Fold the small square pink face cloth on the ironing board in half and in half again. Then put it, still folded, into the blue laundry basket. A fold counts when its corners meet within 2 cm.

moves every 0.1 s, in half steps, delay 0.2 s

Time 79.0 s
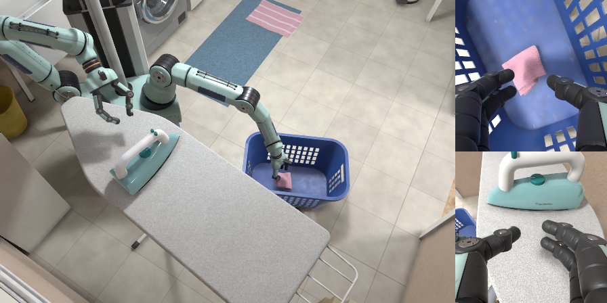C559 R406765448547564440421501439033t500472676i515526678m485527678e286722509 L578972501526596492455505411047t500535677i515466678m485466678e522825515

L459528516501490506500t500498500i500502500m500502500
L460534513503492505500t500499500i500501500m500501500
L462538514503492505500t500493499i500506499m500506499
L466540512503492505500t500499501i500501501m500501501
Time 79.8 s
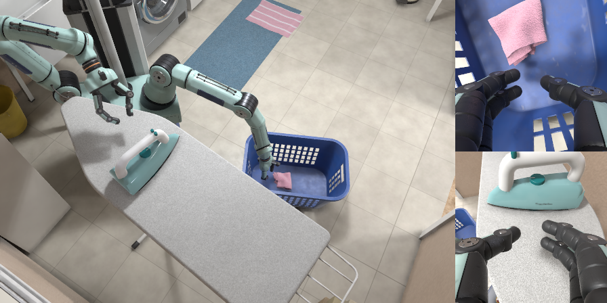C559 R406765448547564440421501439033t500472676i515526678m485527678e286722509 L561987507518598498467504406030t500526676i515474678m485474678e521833514

Lt500506502m500496501
Li500498500
hold
L502498499500502500500t500502500i500498500m500498500
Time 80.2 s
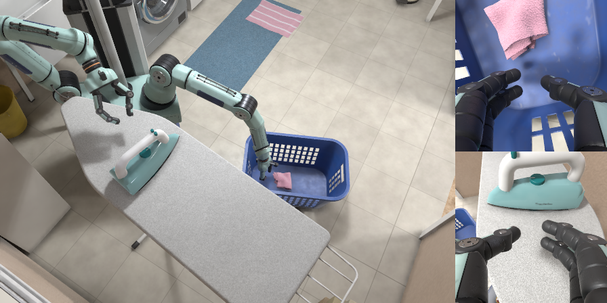C559 R406765448547564440421501439033t500472676i515526678m485527678e286722509 L559989508517599498468504405031t500527676i515474678m485474678e520836513

L506496499501508497500t500505500i500495500m500495500
L514494497500516496500t500508500i500492500m500492500
L522490496501526493500t500510500i500490500m500490500
L529488495503532492500t500511500i500489500m500489500
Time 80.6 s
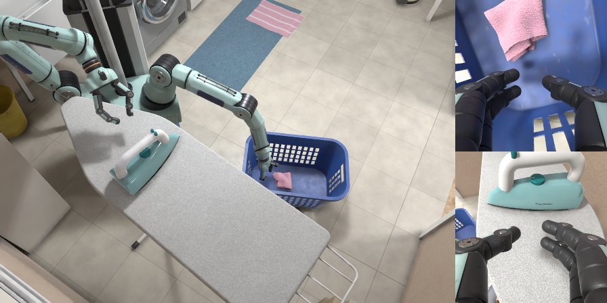C559 R406765448547564440421501439033t500472676i515526678m485527678e286722509 L560988508518598498464504407037t500530676i515471678m485471678e520835514

L531488496503534492500t500512500i500488500m500488500
L531488496503536492500t500512500i500488500m500488500
L530490497502536490500t500512500i500488500m500488500
L530490494502536490500t500512500i500488500m500488500
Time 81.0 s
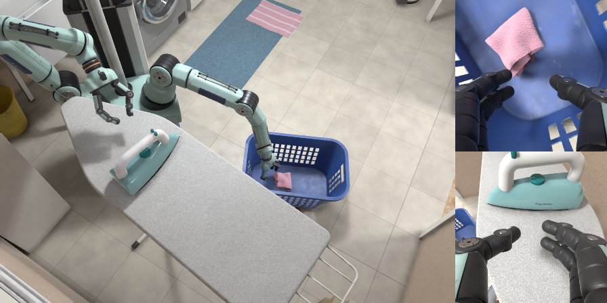C559 R406765448547564440421501439033t500472676i515526678m485527678e286722509 L566986507523597495443509418063t500544677i515458678m485458678e522834518

L531494496504534489500t500511500i500489500m500489500
L532498493506534488500t500507500
L530504497506534488500
L531504496506534488500
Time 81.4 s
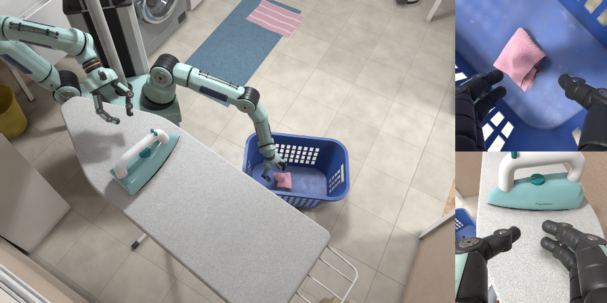C559 R406765448547564440421501439033t500472676i515526678m485527678e286722509 L573984506528596491425516436090t500558677i515445678m485444678e524834523

L530504497506534488500
L530506497506534488500
L526516499506532488500
L521524498505528491500
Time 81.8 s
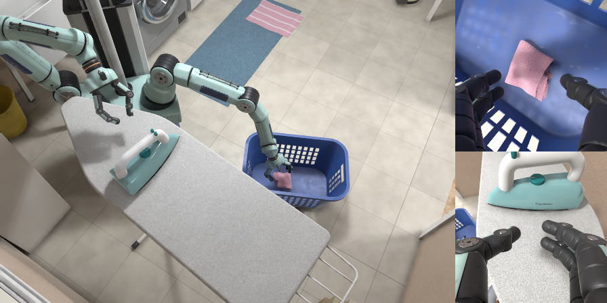C559 R406765448547564440421501439033t500472676i515526678m485527678e286722509 L580985505533594488412526459094t500559677i515442678m485442678e524838526

L511526499504520494500
L504522498500512496500
L500512500
L501504502499500498500
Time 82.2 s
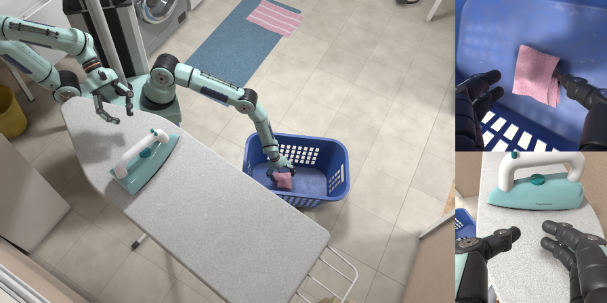C559 R406765448547564440421501439033t500472676i515526678m485527678e286722509 L584990504536592485408532477094t500559677i515442678m485442678e523845530

hold
hold
L500508500
L502514499
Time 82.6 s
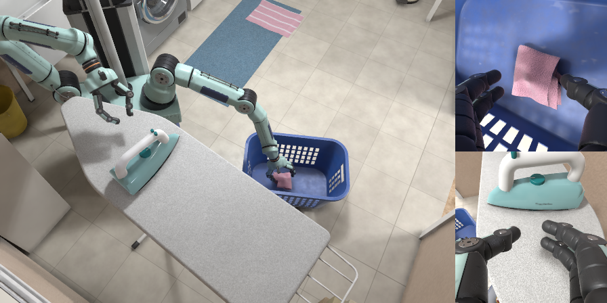C559 R406765448547564440421501439033t500472676i515526678m485527678e286722509 L584991504537592484408533477094t500559677i515442678m485442678e522847531

L504520500
L509518500
L510516502
L510510502
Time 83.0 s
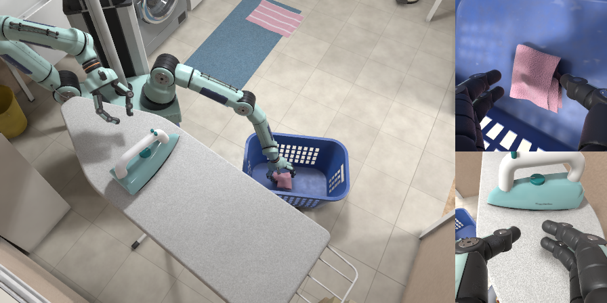C559 R406765448547564440421501439033t500472676i515526678m485527678e286722509 L584994504536592484408532477094t500559677i515442678m485442678e521851531

L508508503
L504508500
hold
hold
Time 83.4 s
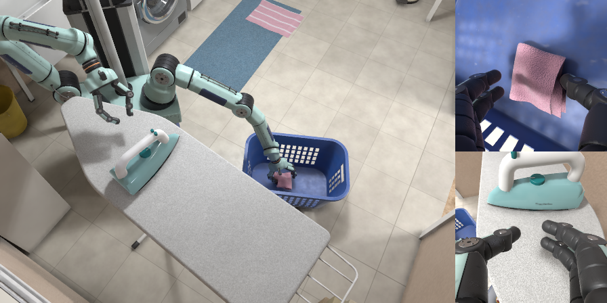C559 R406765448547564440421501439033t500472676i515526678m485527678e286722509 L586997505536592484408532477095t500559677i515442678m485442678e519856531

hold
hold
L501500502
hold
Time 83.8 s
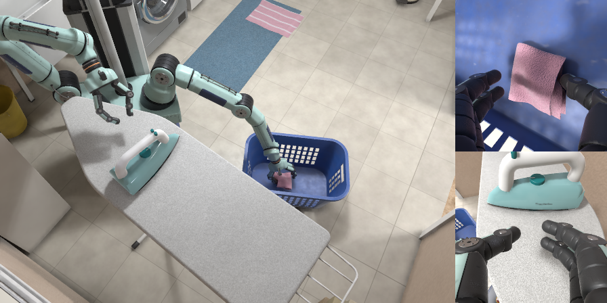C559 R406765448547564440421501439033t500472676i515526678m485527678e286722509 L586997505536592484408533477095t500559677i515442678m485442678e519857531

L500502500
L500504500
L500504500
hold
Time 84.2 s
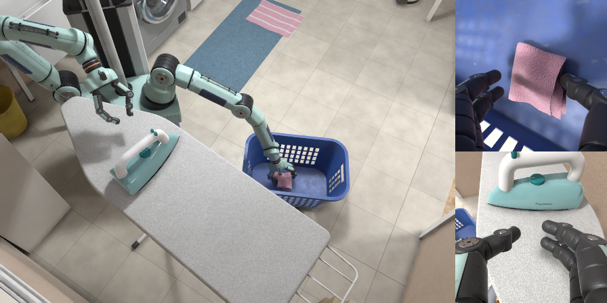C559 R406765448547564440421501439033t500472676i515526678m485527678e286722509 L586997505537592484408533477095t500559677i515442678m485442678e519857532

hold
L500502500
hold
hold
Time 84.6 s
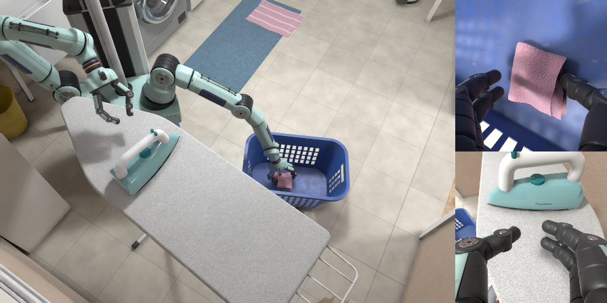C559 R406765448547564440421501439033t500472676i515526678m485527678e286722509 L587998505536592484408532477095t500559677i515442678m485442678e518858532

L500502500
L500504500
hold
Lt500501500
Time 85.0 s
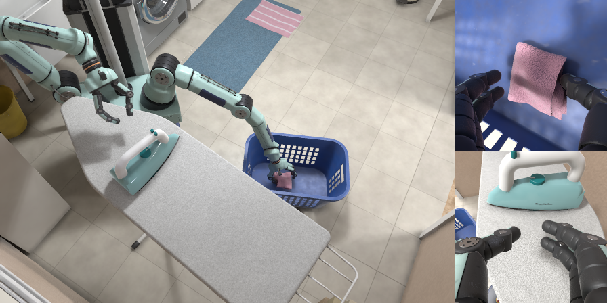C559 R406765448547564440421501439033t500472676i515526678m485527678e286722509 L587998505536592484408532477094t500559677i515442678m485442678e518858532

hold
hold
L498502496
L497504493
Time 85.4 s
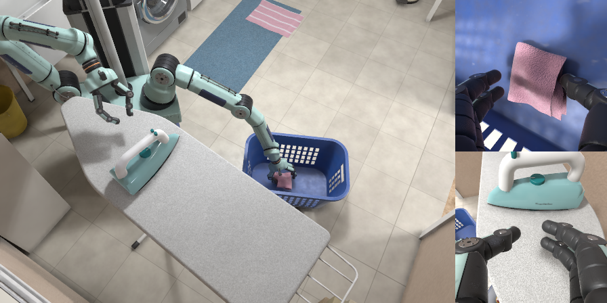C559 R406765448547564440421501439033t500472676i515526678m485527678e286722509 L586998505536592484408532477094t500559676i515442678m485442678e518858532

L496504487
L493504481
L493504477
L493504477t500503501
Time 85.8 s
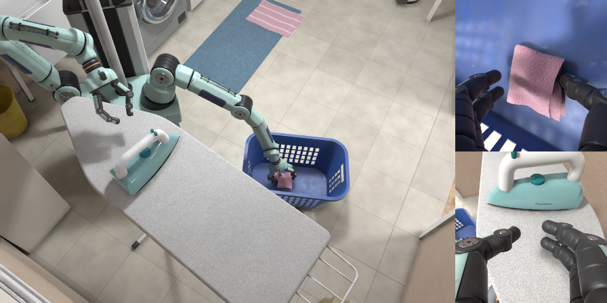C559 R406765448547564440421501439033t500472676i515526678m485527678e286722509 L586998503536592484408532477094t500559676i515442678m485442678e518858531

L495504480
L496504478
L497506475t500503500
L498506477
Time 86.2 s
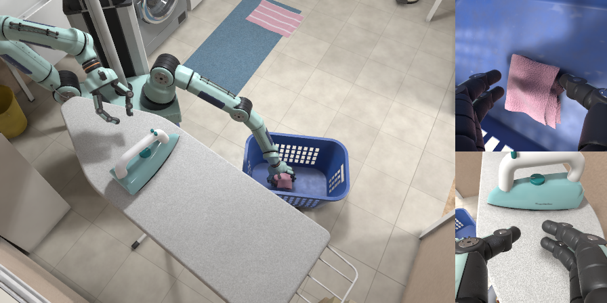C559 R406765448547564440421501439033t500472676i515526678m485527678e286722509 L585998499536592484408532477094t500559677i515442678m485442678e517858527

L498504479
L499504476t500504500
L498502479
L498504483
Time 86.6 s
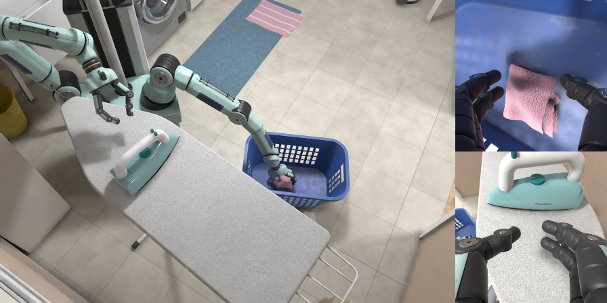C559 R406765448547564440421501439033t500472676i515526678m485527678e286722509 L585998494536592484408532478094t500559677i515442678m485442678e515859523

L500504487
hold
Lt500501500
Lt500501499
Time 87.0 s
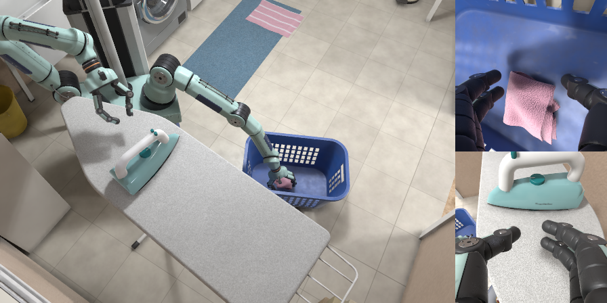C559 R406765448547564440421501439033t500472676i515526678m485527678e286722509 L585998491536592484408532477096t500561677i515442678m485442678e514860521

hold
L498498501500500500500t500506499i500496500m500496500
L497492504t500510500i500492500m500492500
L497486508t500508500
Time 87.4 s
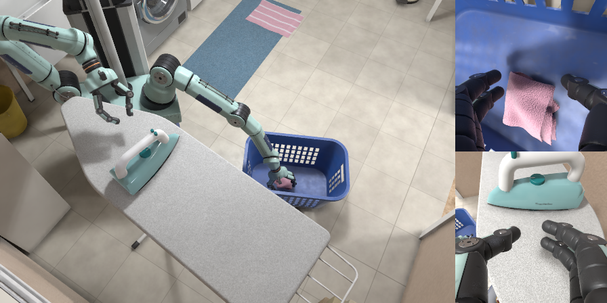C559 R406765448547564440421501439033t500472676i515526678m485527678e286722509 L585998491536592484408532477096t500560676i515442678m485442678e514861521

L494482512t500502501
L497482517
L498488523499500503500
L499492525497500504500t500499500
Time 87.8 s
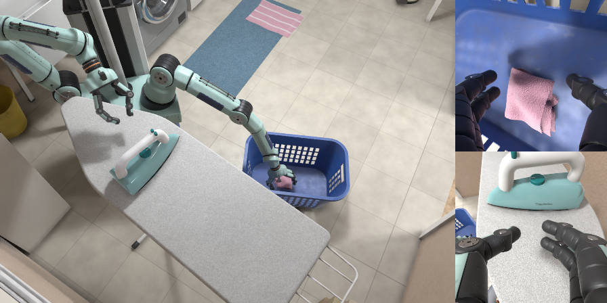C559 R406765448547564440421501439033t500472676i515526678m485527678e286722509 L584995493536592484408532477111t500568676i515435678m485435678e516856521

L501494526497500504500
L501494524497500504500
L500496522497500504500
L500496513
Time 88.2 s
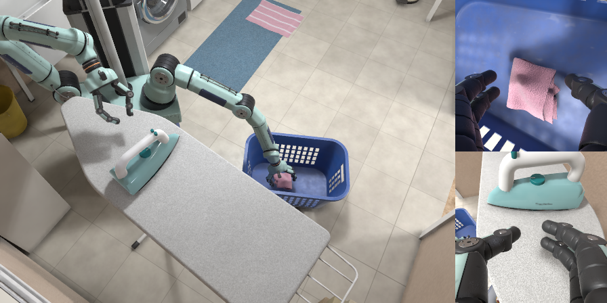C559 R406765448547564440421501439033t500472676i515526678m485527678e286722509 L584993499534592483407530477109t500567677i515435678m485435678e520852527

L501498506
hold
hold
hold
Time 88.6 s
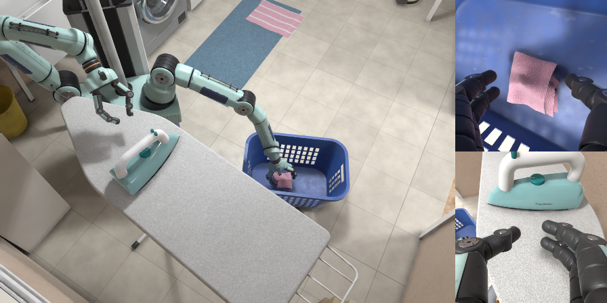C559 R406765448547564440421501439033t500472676i515526678m485527678e286722509 L584993501533593482407529477109t500567677i515435678m485435678e521851531

L503506505
L506510513
L508512516
L512512516
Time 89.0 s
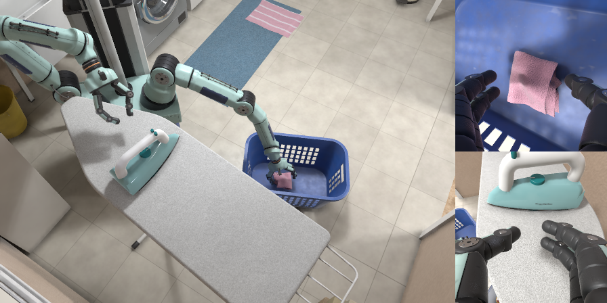C559 R406765448547564440421501439033t500472676i515526678m485527678e286722509 L584994502533593482407528477109t500567677i515435678m485435678e521851532

L512510512
L515504508
L517502507
L514506506
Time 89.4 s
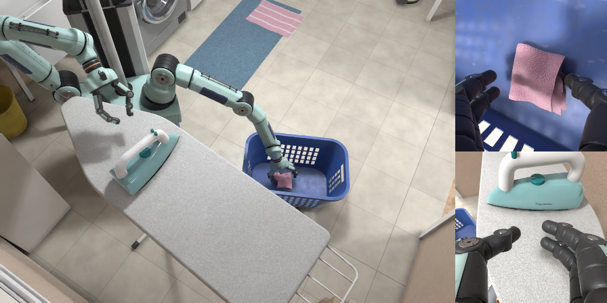C559 R406765448547564440421501439033t500472676i515526678m485527678e286722509 L587996505533593482407528477109t500567677i515435678m485435678e520856534

L511506504
L504506500
L500504500
hold
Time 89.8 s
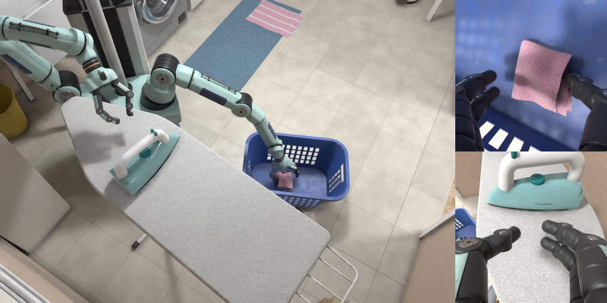C559 R406765448547564440421501439033t500472676i515526678m485527678e286722509 L590997506533593482407528477110t500567677i515435678m485435678e518859535

hold
hold
hold
L500502500
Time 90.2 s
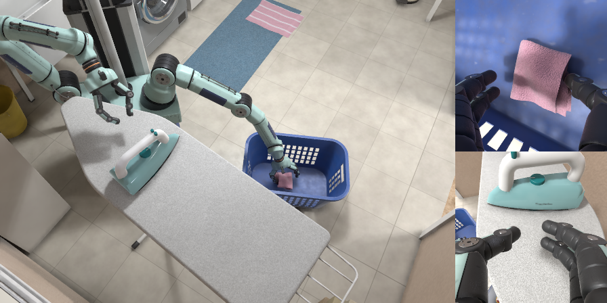C559 R406765448547564440421501439033t500472676i515526678m485527678e286722509 L589997506533593482407528477110t500567677i515435678m485435678e518860535

L500504500
L500504500
L500504500t500501500
hold
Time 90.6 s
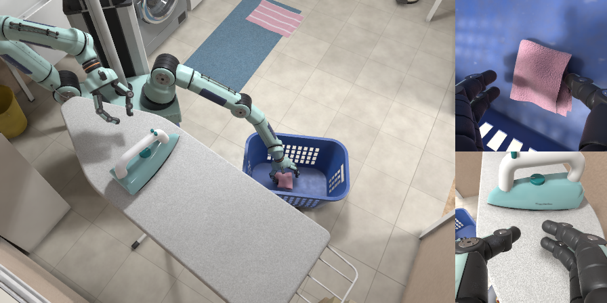C559 R406765448547564440421501439033t500472676i515526678m485527678e286722509 L590998506533593482407528477110t500567677i515435678m485435678e517861535

hold
hold
L499502498
L498502496
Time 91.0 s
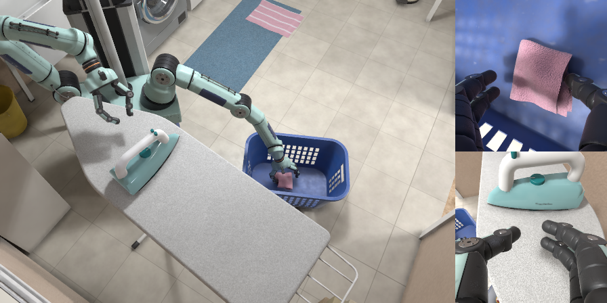C559 R406765448547564440421501439033t500472676i515526678m485527678e286722509 L590998506533593481407528477110t500567677i515435678m485435678e517861535

L497502490
L496504487
L497502486
L497502486
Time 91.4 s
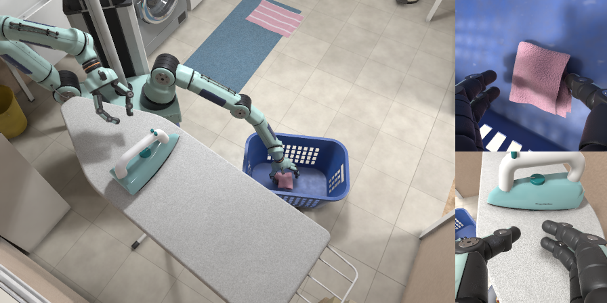C559 R406765448547564440421501439033t500472676i515526678m485527678e286722509 L589998505533593481407528477110t500567677i515435678m485435678e517861534

L497504486
L497502486
L497502486
L497504484
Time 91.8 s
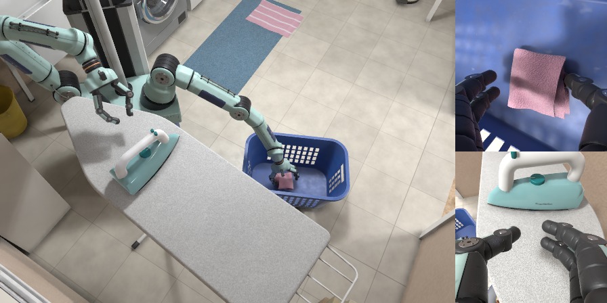C559 R406765448547564440421501439033t500472676i515526678m485527678e286722509 L589998502532593481407528477109t500567677i515435678m485435678e516862532

L499502485
L499502485t500502500
L499504485
L501502484
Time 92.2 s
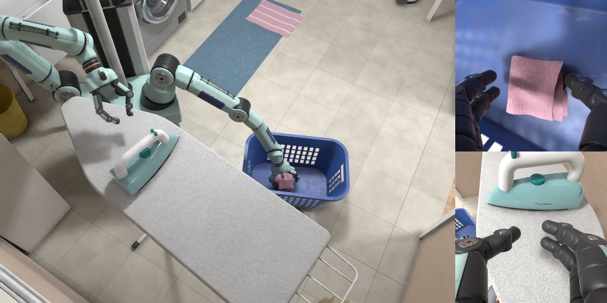C559 R406765448547564440421501439033t500472676i515526678m485527678e286722509 L588998499532593481407528477109t500567677i515435678m485435678e515862530

L501502484
L499504485
L500504487
L501502488
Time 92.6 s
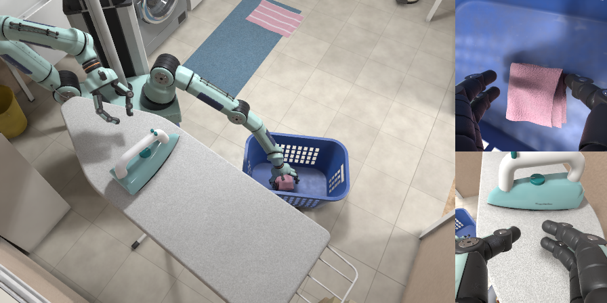C559 R406765448547564440421501439033t500472676i515526678m485527678e286722509 L588998495532593481407528477110t500567677i515435678m485435678e514864527

L500502491
hold
hold
hold
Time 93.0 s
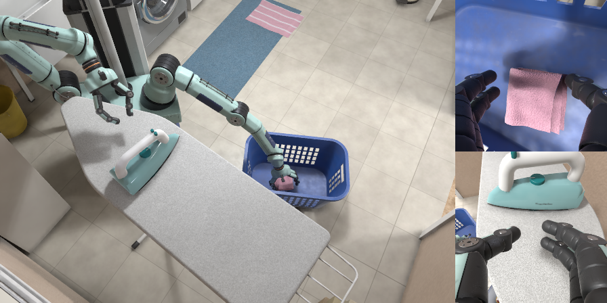C559 R406765448547564440421501439033t500472676i515526678m485527678e286722509 L588998493532593481407528477110t500567677i515435678m485435678e513865526

L500496500500498500500
L501490502500496500500
L503480501497492499500
L501474502496486500500t500499500
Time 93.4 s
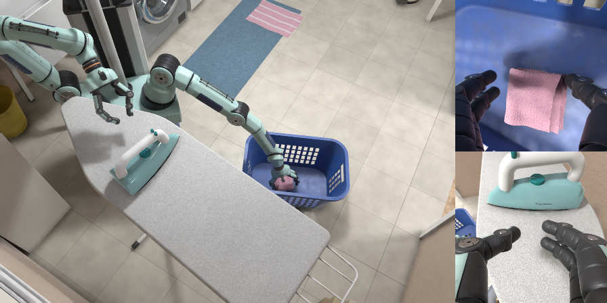C559 R406765448547564440421501439033t500472676i515526678m485527678e286722509 L588997493532593482407527476111t500568677i515435678m485435678e513864525

L499472507491472504500
L496476511486456507500
L494482516484446508500
L493486517482442509500
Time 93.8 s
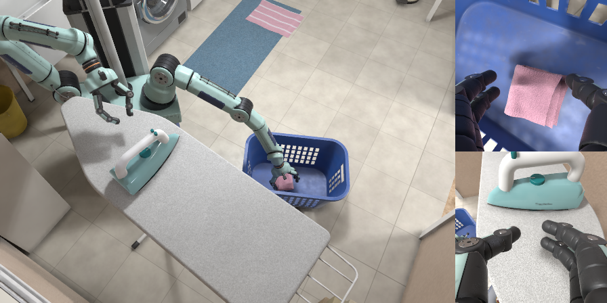C559 R406765448547564440421501439033t500472676i515526678m485527678e286722509 L588992494533592482412524460110t500567677i515435678m485435678e517856525

L494490516482442509500
L495494518482442509500
L495500518481442507500
L492506520479442508500
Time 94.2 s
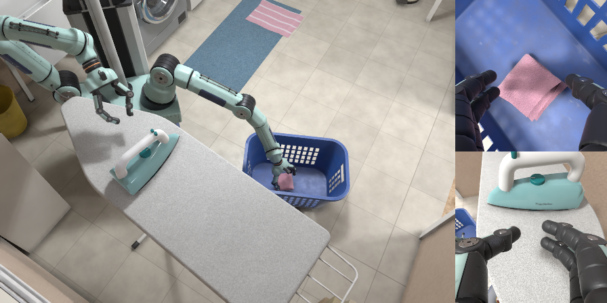C559 R406765448547564440421501439033t500472676i515526678m485527678e286722509 L587990498535592484437511423110t500567677i515435678m485435678e520849525

L494508519479442508500
L494510519481444507500
L494510514485454505500
L496508511490468503500
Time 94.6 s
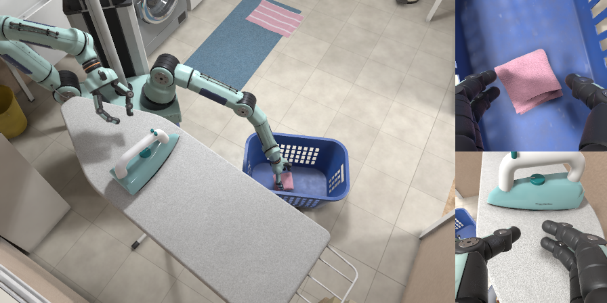C559 R406765448547564440421501439033t500472676i515526678m485527678e286722509 L586991502537592486476495403110t500567677i515435678m485435678e521848527

L498502505495484503500
L499500503498494501500
hold
hold
